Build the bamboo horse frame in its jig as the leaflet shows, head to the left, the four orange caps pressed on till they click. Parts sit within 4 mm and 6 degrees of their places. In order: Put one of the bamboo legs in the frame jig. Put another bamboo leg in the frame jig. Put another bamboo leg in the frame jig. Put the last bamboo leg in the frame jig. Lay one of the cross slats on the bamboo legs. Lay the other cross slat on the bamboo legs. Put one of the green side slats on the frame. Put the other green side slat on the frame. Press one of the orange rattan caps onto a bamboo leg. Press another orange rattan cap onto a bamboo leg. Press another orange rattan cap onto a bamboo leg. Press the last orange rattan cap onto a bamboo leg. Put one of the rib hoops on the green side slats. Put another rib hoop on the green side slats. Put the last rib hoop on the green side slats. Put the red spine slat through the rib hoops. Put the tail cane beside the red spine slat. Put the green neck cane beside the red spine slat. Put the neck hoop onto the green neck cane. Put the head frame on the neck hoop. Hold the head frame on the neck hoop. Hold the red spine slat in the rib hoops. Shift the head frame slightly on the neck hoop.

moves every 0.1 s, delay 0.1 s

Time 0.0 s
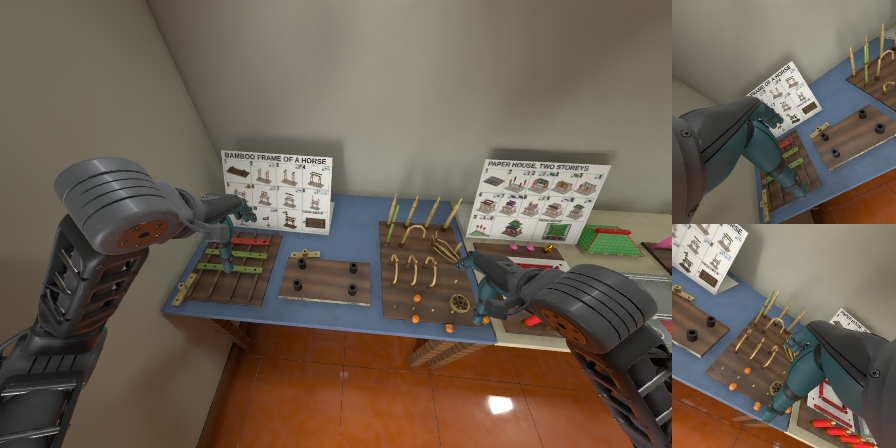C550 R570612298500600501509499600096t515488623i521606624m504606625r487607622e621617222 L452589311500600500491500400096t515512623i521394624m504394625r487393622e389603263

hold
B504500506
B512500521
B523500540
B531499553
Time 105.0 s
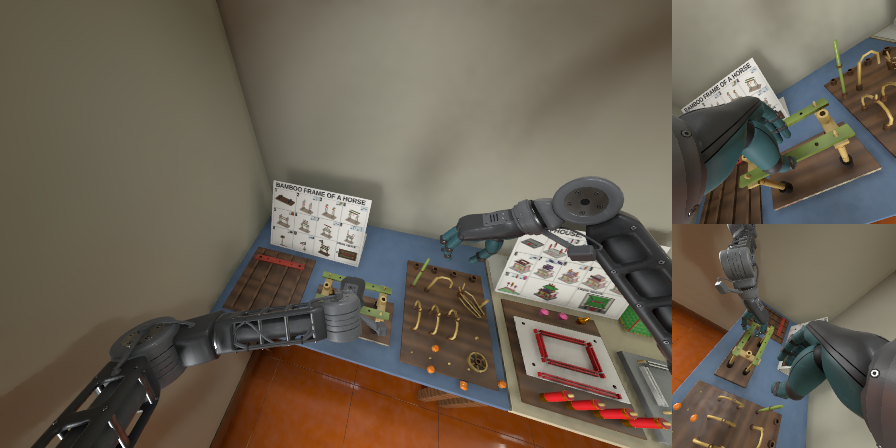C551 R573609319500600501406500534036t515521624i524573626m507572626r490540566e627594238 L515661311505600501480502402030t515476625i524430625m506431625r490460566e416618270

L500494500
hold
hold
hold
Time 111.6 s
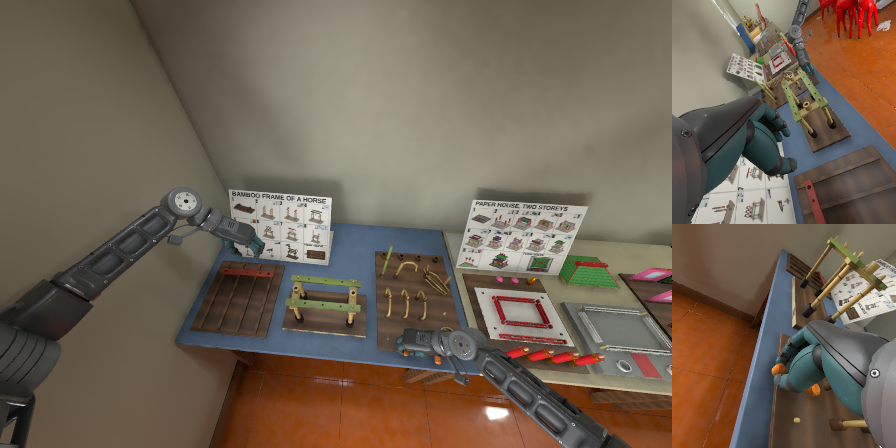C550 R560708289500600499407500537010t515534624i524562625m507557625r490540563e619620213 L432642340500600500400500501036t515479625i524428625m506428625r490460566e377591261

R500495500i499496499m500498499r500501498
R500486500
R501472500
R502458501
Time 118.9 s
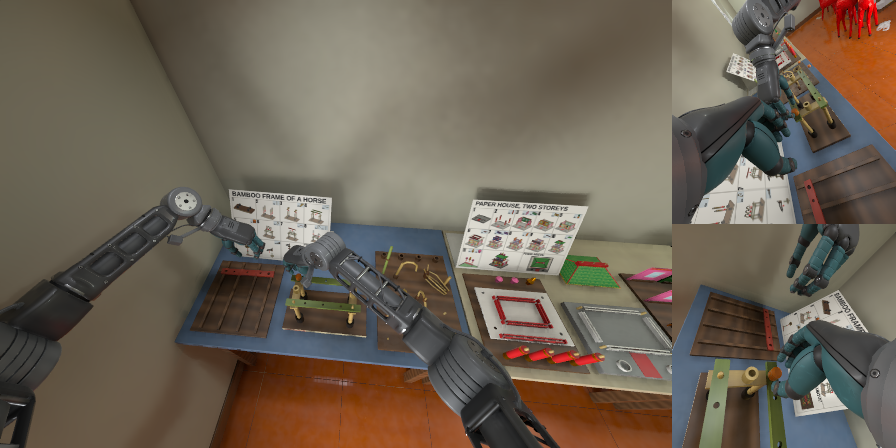C550 R471660338498600499418499558030t515524624i524570625m506568625r490540565e556616264 L433643342500600500400500500036t515479625i524428625m506428625r490460566e379591262

R540475488500488500500i500499500r500500501
R552491484500482500500
R558503482499480500500r500500499
R559507481499481500500t500501500
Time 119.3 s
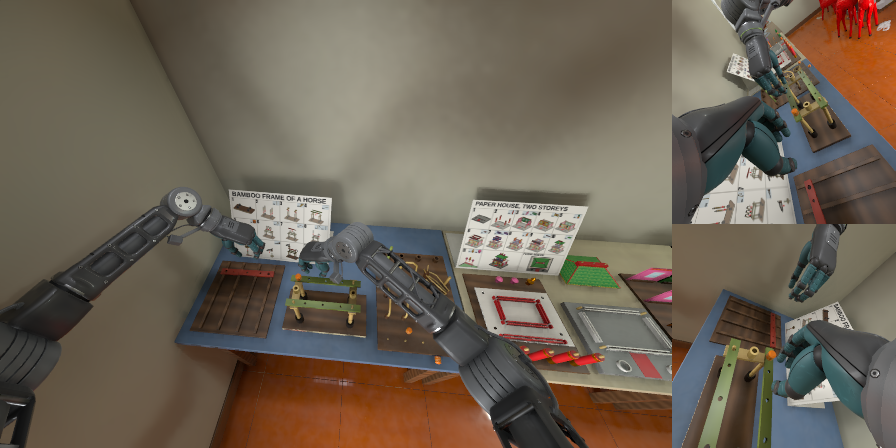C550 R488651333498600499409499542029t515524624i524569625m506568625r490540566e570616263 L433643342500600500400500500036t515479625i524428625m506428625r490460566e379592262

R559509481500481500500
R559510481500481500500
R559510482499481500500r500500501
R559509482499482500500e536496482
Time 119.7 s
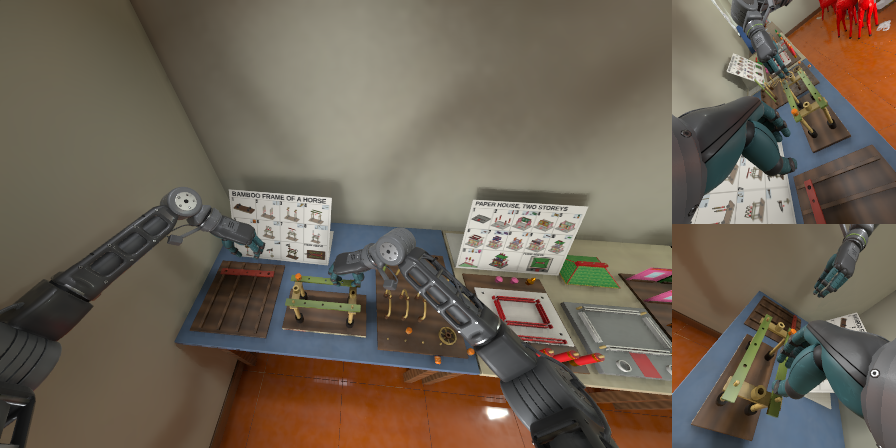C550 R511655325499600500402499518028t515525624i524569625m506568625r490540565e588618256 L433643342500600500400500500036t515479625i524428625m506428625r490460566e379592262

R559509482500482500500
R559510481500482499500
R558509481499481500500
R557511482499481500500
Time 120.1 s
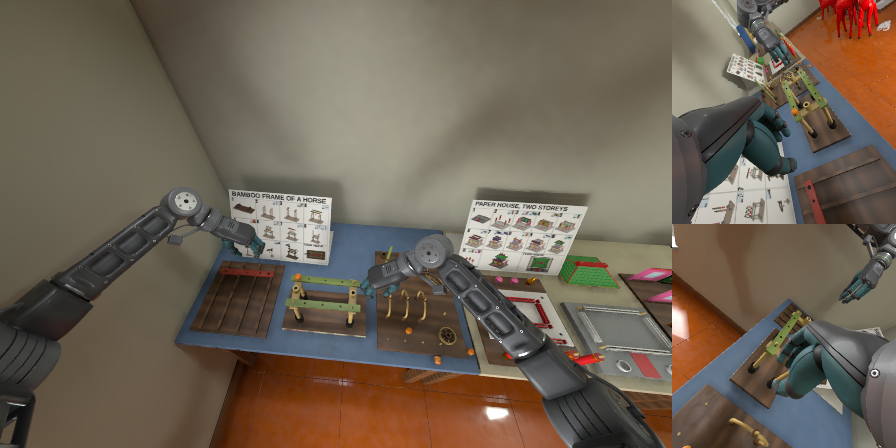C550 R535658318499600500400499493028t515525624i524569625m506568625r490540566e601617248 L433643342500600500400500500036t515479625i524428625m506428625r490460566e379592262

R557515482500480500500
R553521483500481499500
R544528486500484500500
R533535489499489500500
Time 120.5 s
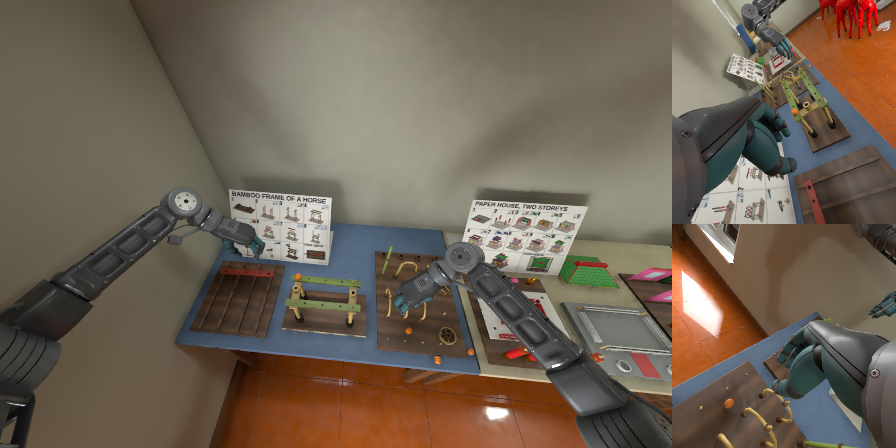C550 R557664311500600500406500467028t515525624i524569625m506568625r490540566e610615241 L433643342500600500400500500036t515479625i524428625m506428625r490460566e379592262

R523542492499494500500
R514546495
R506548498
R502547499
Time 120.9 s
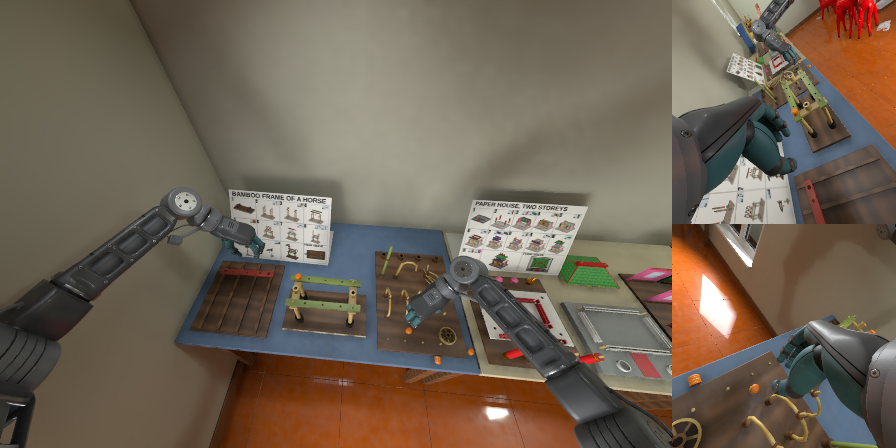C550 R566681308499600500408499460028t515525624i524569625m506568625r490540566e610618238 L433643342500600500400500500036t515479625i524428625m506428625r490460566e379592262

R500544499e487510504
R500537500
R500525500
R499515500
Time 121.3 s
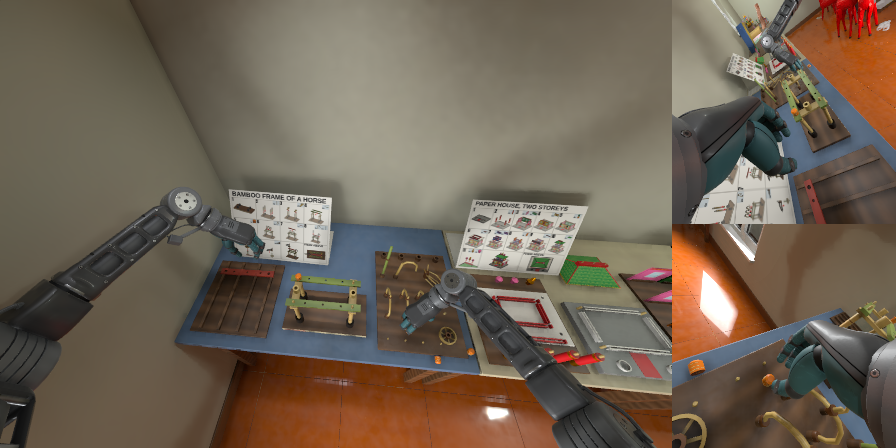C550 R565697306500600500408499461028t515525624i524569625m506568625r490540566e603621237 L432642340500600500400500501036t515479625i524428625m506428625r490460566e377591261

R500508500
hold
hold
R500500500
hold
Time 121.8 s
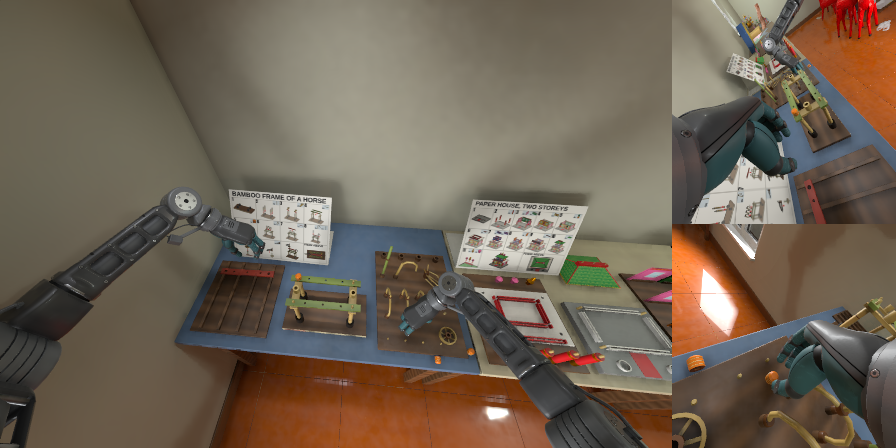C550 R565700306500600500408500461028t515525624i524569625m506568625r490540566e601623238 L432642340500600500400500501036t515479625i524428625m506428625r490460566e377591261

hold
R500508500
R499515499501500500500
R499519499
R500516500
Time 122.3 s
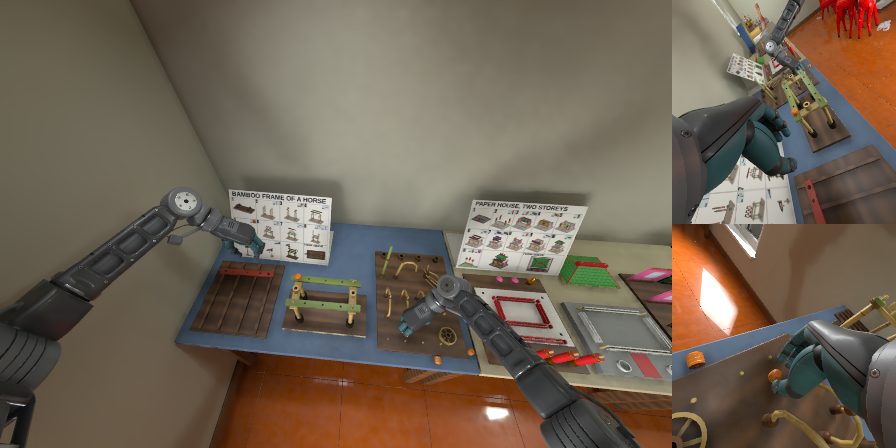C550 R564704305500600501408500461028t515525624i524569625m506568625r490540566e600624238 L432642340500600500400500501036t515479625i524428625m506428625r490460566e377591261

R500510501
hold
hold
Rt500504500i500495500m501495500
hold
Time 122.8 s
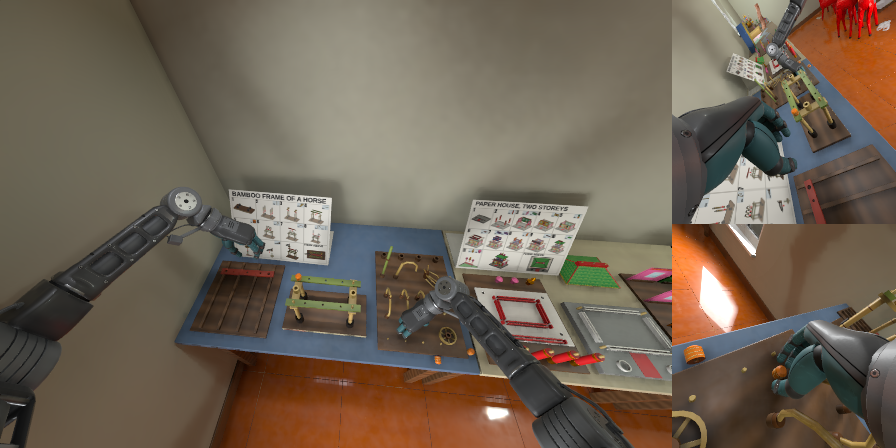C550 R565707306500600501408500461028t515525624i524568625m506568625r490540566e598625239 L432642340500600500400500501036t515479625i524428625m506428625r490460566e377591261

Rt500504500i500495500m500495500
Rt500504500i500495500m500495500
Ri500495500m500495500
Rt500503500i500495500m500495500
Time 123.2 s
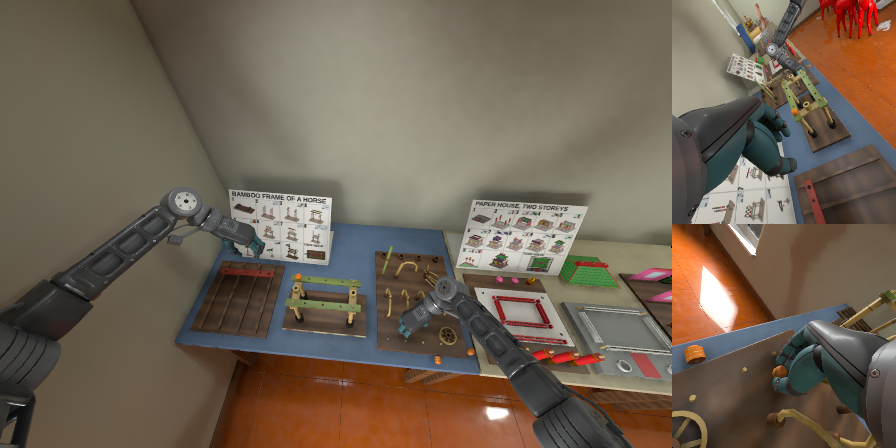C550 R565707306500600501408500461017t515530624i524562626m506561625r490540566e598625239 L432642340500600500400500501036t515479625i524428625m506428625r490460566e377591261

Rt500504500i500494500m500495500
Rt500499500i500494500m500494500
Rt500503499i499498499m500498499
Rt500507498i499498498m500498498r500500497
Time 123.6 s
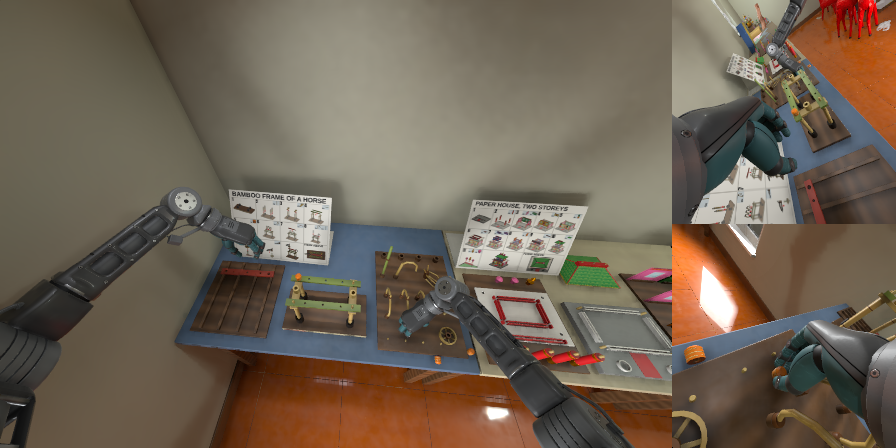C550 R565707306500600501408500461012t515529625i524557626m507557626r490540566e598625239 L432642340500600500400500501036t515479625i524428625m506428625r490460566e377591261

hold
Rt501510498i499497499m500497499r500500497
Rt501508498r500500497
Ri499495499
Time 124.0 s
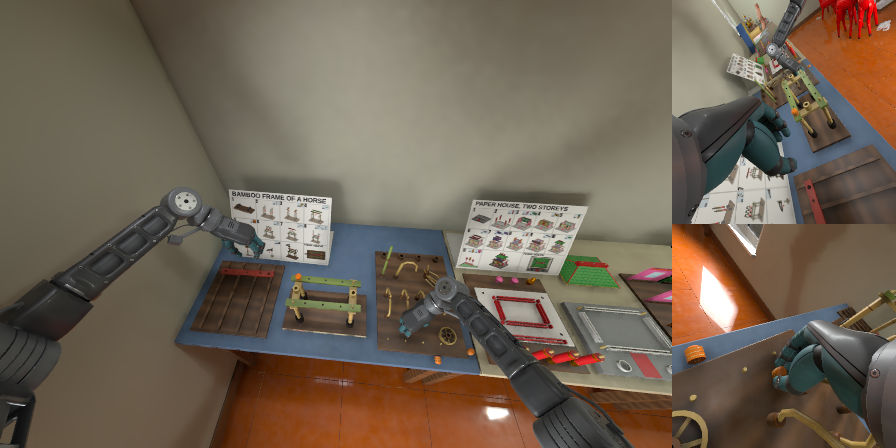C550 R565707306500600501408500461011t515531624i524558625m507558625r490540563e598625239 L432642340500600500400500501036t515479625i524428625m506428625r490460566e377591261

hold
Rm499495498r500501498
R500495500
R500487500
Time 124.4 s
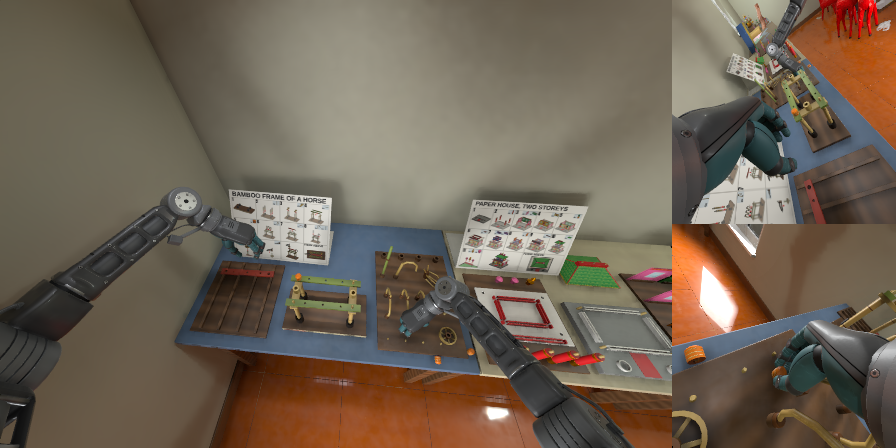C550 R564707306500600501408500461011t515531624i524558626m506557626r490541560e598625239 L432642340500600500400500501036t515479625i524428625m506428625r490460566e377591261

R500473500r500501498
R500459500
R495448499
R487445498e519484497
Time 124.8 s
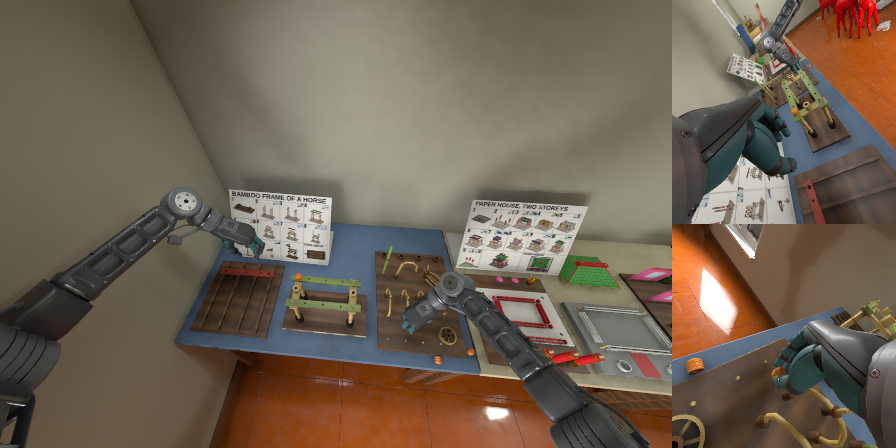C550 R564695305500600501408501461010t515531624i524557626m506557626r490542558e603622237 L432642340500600500400500501036t515479625i524428625m506428625r490460566e377591261

R475448496500502500500
R464455495500506500500
R454465493499509500500
R448474492499509500500
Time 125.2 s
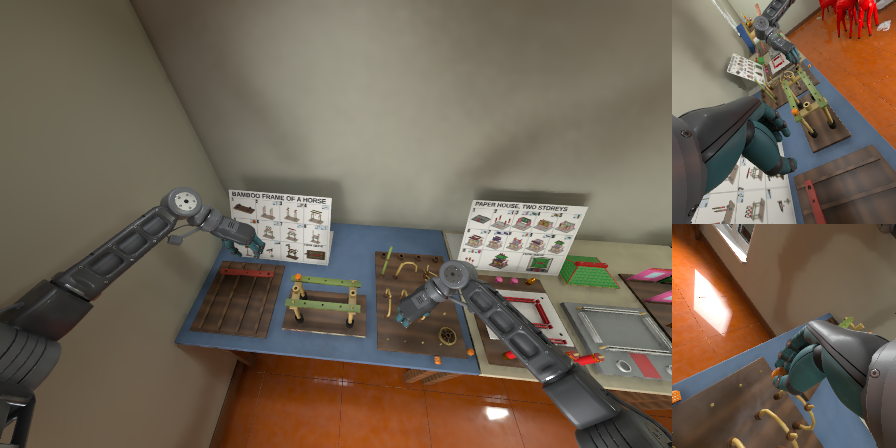C550 R554676306500600501406501465011t515531624i524558626m506557626r490542558e610619237 L433643342500600500400500500036t515479625i524428625m506428625r490460566e379592262

R444480493500509501500
R442483494500509501500
R442484496500509501500
R441484499500509501500
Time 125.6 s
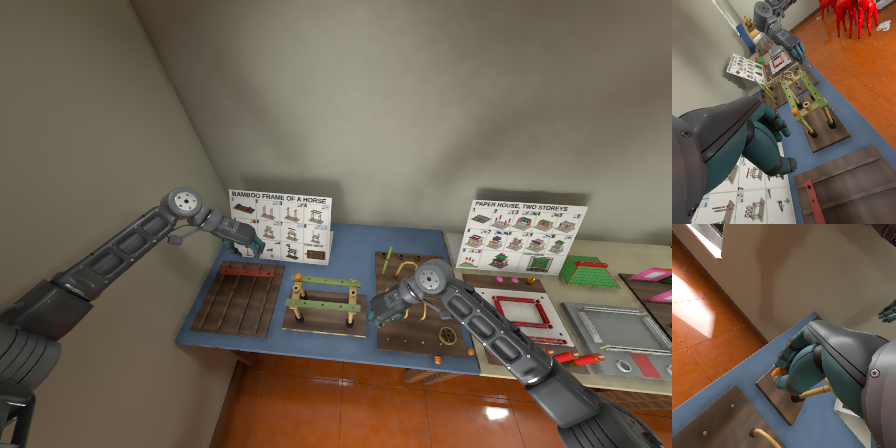C550 R532668303500600500403500477011t515531624i524558626m506557626r490542558e606621239 L433643342500600500400500500036t515479625i524428625m506428625r490460566e379592262

R442484503500509501500
R442484506500509500500
R443484510500509500500
R443484513500509500500
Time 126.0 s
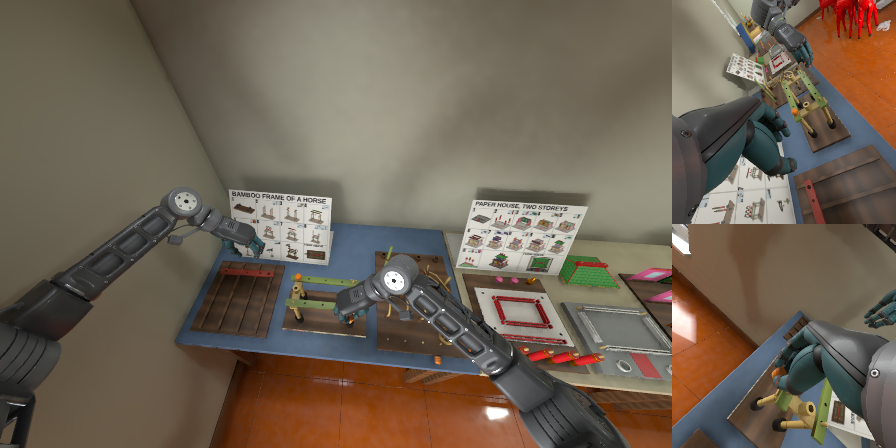C550 R508661305500600500401500489011t515531624i524558626m506557626r490542558e595624247 L433643342500600500400500500036t515479625i524428625m506428625r490460566e379592262

R444485516500509501500e461495524
R444485518501508501500t499507498i499496499m500497498
R446486519501509501500
R446488519500509500500
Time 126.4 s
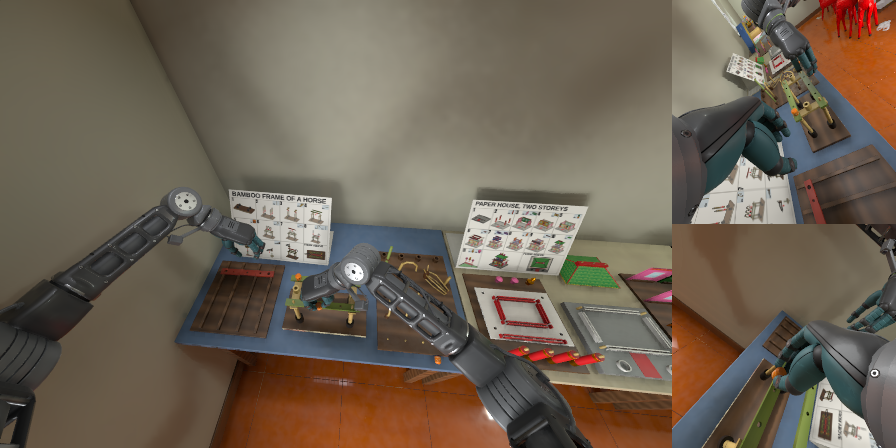C550 R485655311499600500400499501011t515531624i524558626m506557625r490542558e578622256 L433643342500600500400500500036t515479625i524428625m506428625r490460566e379591262

R454498516500508500500
R468511511
R485519506501502500500
R495517502
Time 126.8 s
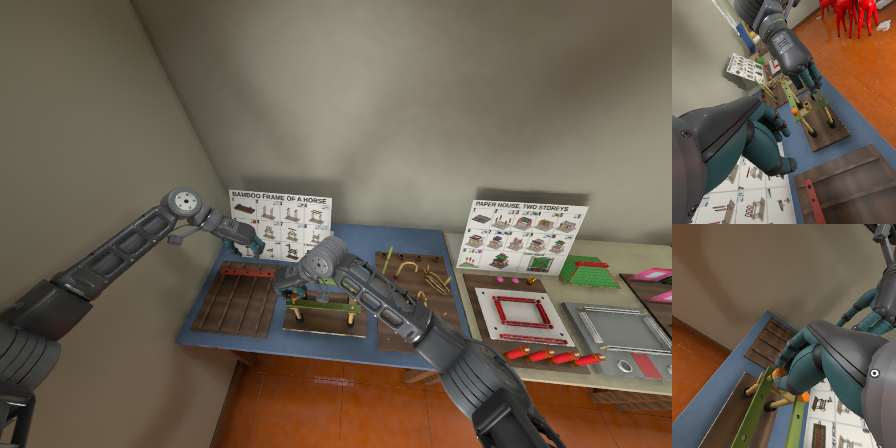C550 R469657317499600499401499510011t514531624i524557626m506557625r490542558e561619262 L433643342500600500400500500036t515479625i524428625m506428625r490460566e379592262

R499510501
R500505500
R500502500500500501500
Rt501507499m500496499
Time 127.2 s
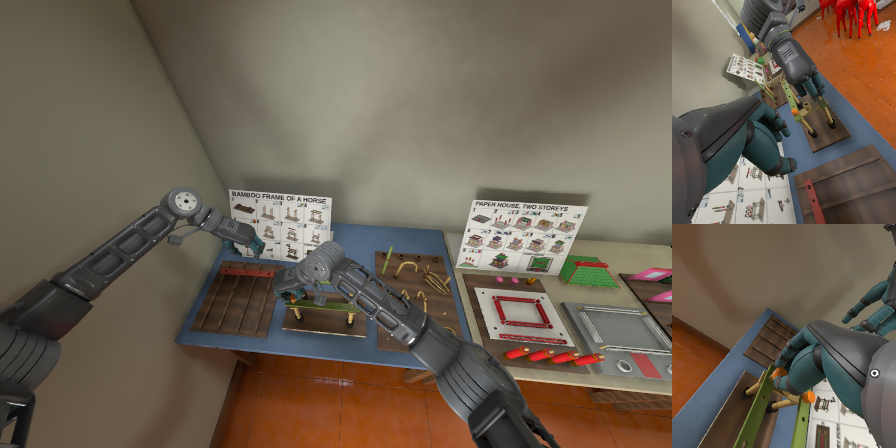C550 R468660318499600500401499511011t514531624i524557626m506557625r490542558e560620261 L433643342500600500400500500036t515479625i524428625m506428625r490460566e379592262

hold
hold
hold
hold
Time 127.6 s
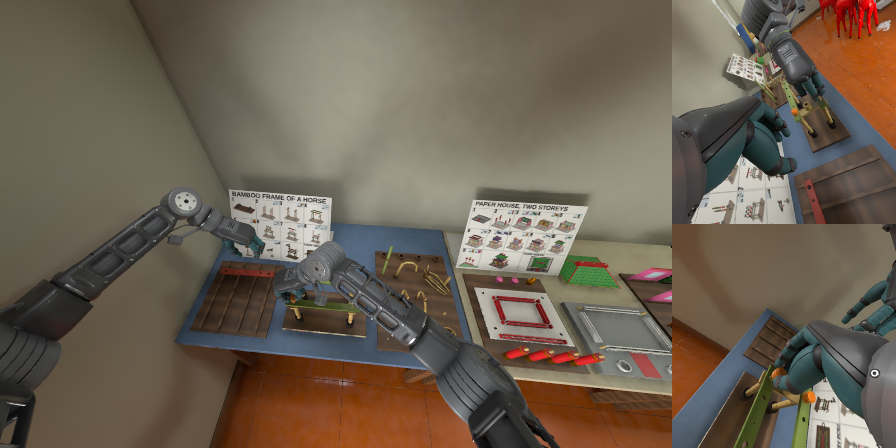C550 R468660318499600500401499511011t515531625i524557626m506557626r490542558e560620261 L433643342500600500400500500036t515479625i524428625m506428625r490460566e379592262

R500502499499500501500
R499504499498500501500
R499505499
R499504500
R499504500
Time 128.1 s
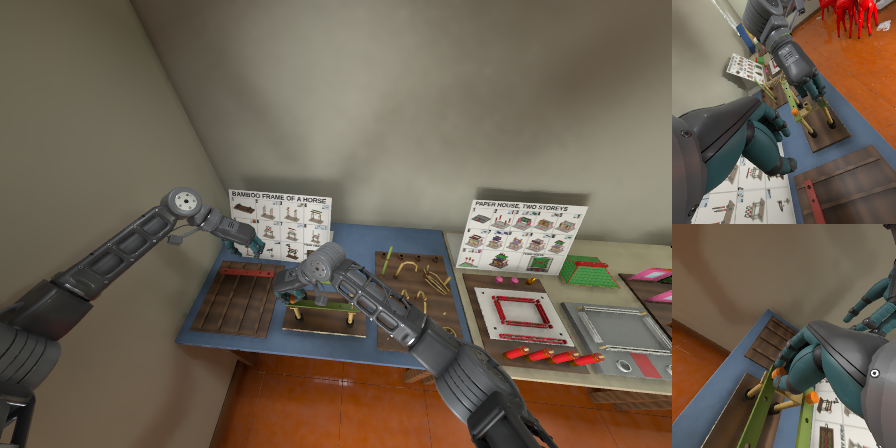C550 R468661317498600498401498511011t515531625i524557626m506557626r490542558e560621261 L433643342500600500400500500036t515479625i524428625m506428625r490460566e379591262

R500504500
R500503500
R500503500
R500504500
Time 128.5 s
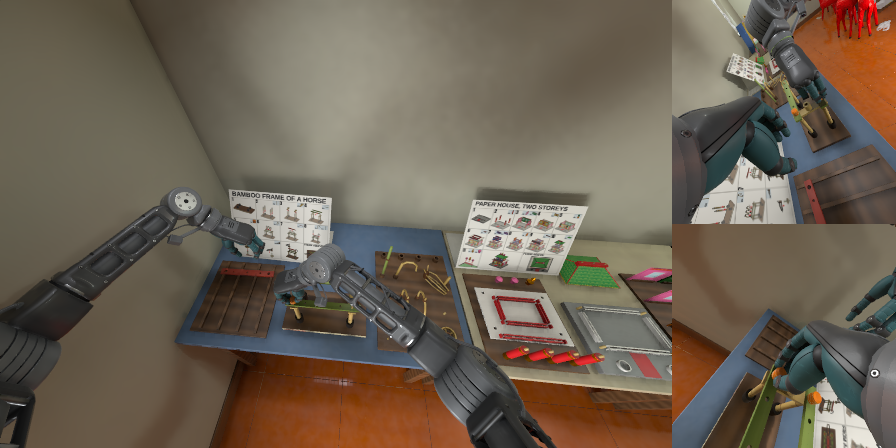C550 R468663317498600498401498511011t515531625i524557626m506557626r490542558e560621260 L433643342500600500400500500036t515479625i524428625m506428625r490460566e379591262

R500505500
R500505500
R500505500
R500504500
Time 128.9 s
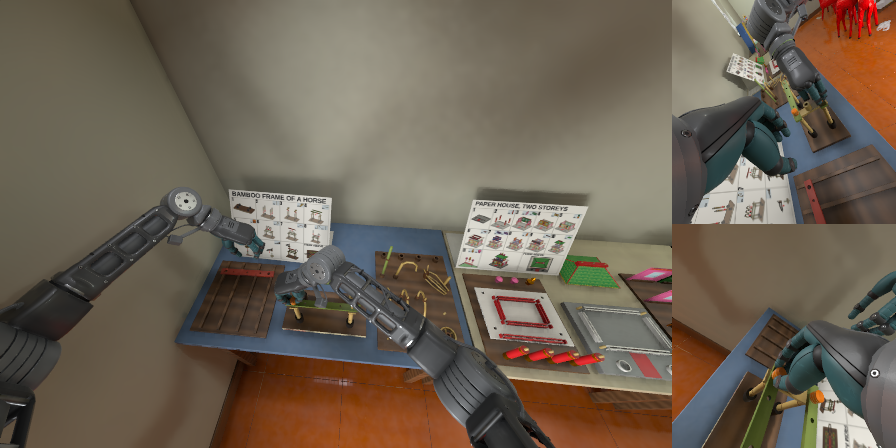C550 R468665317498600498401498511011t515531625i524557626m506557626r490542558e559622260 L433643342500600500400500500036t515479625i524428625m506428625r490460566e379591262

hold
R501503499
Rt502508498
hold
hold
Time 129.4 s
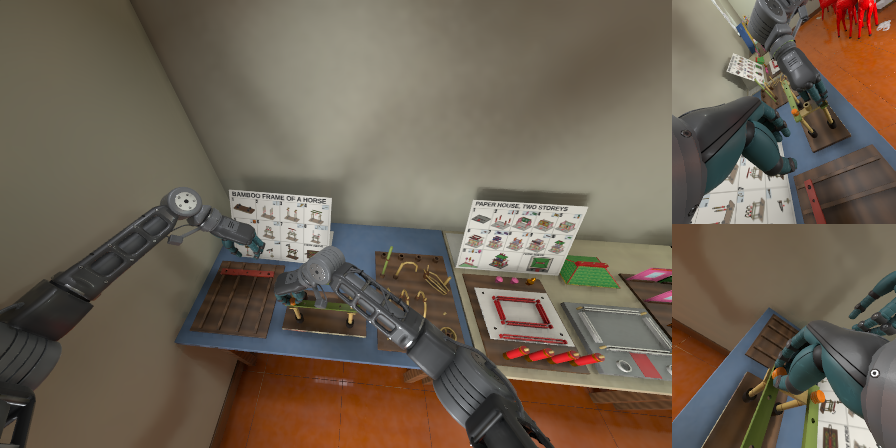C550 R468665317497600498401498511011t515531625i524557626m506557626r490542558e559622260 L433643342500600500400500500036t515479625i524428625m506428625r490460566e379592262

R500500500500500500500
hold
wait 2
Rt500507498i500497499m500497499
R501502500t500503499i500499499m500499499
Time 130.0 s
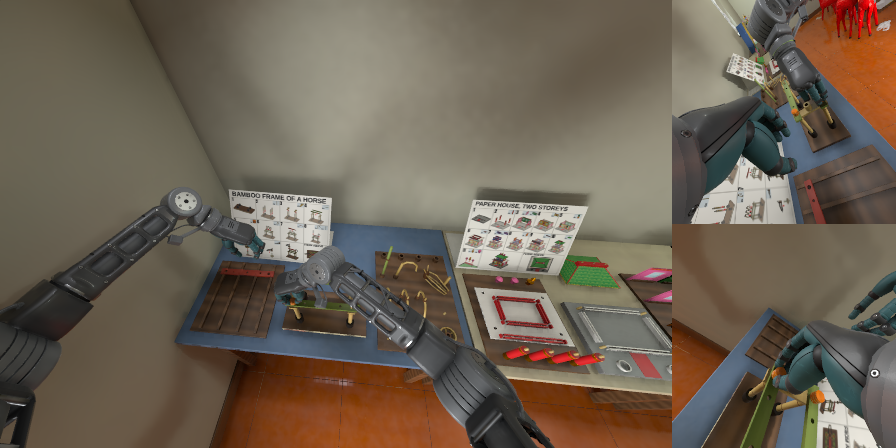C550 R467665317497600498401497511011t515531625i524557626m506557626r490542558e559622260 L433643342500600500400500500036t515479625i524428625m506428625r490460566e379591262

R501503500t500499500i500501500m500501500
Rt500497500i499503500m500503500
R500502499499500500500t500496500i500505500m500505500
Rt500492500i500511500m500511500r500499503
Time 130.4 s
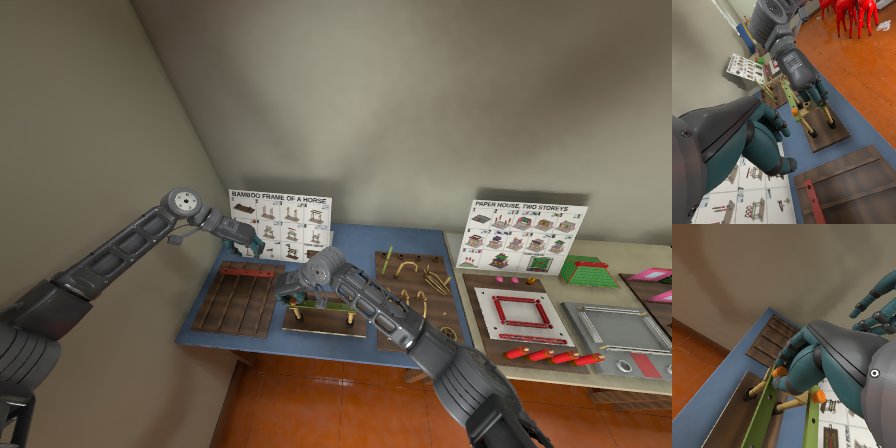C550 R468666317497600498401498511015t515529625i524559626m506559626r490542558e559622260 L433643342500600500400500500036t515479625i524428625m506428625r490460566e379592262

Rt500495500i500509500m500509500r500499505
Rt500498500i500506500r500499506
Rt500501500i500501500r500499505
hold
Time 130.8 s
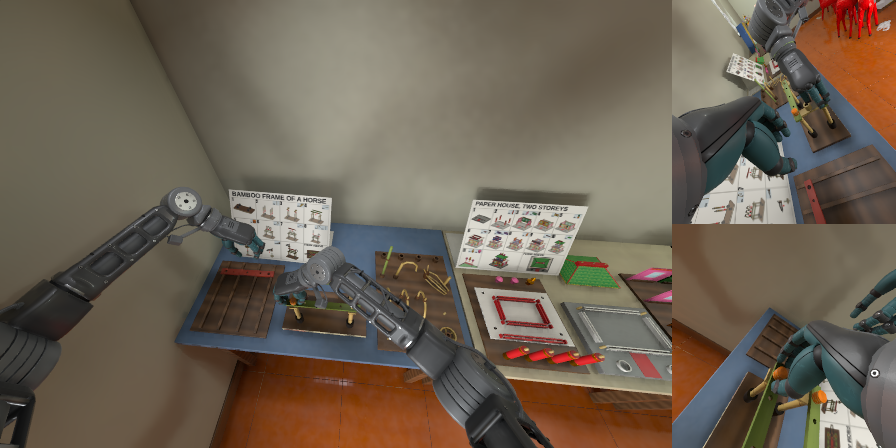C550 R468666317497600497401498511029t515524625i524569626m506568626r490541563e559622260 L433643342500600500400500500036t515479625i524428625m506428625r490460566e379591262

Rt500501500r500500502
R500495500
R501488500
R501478501
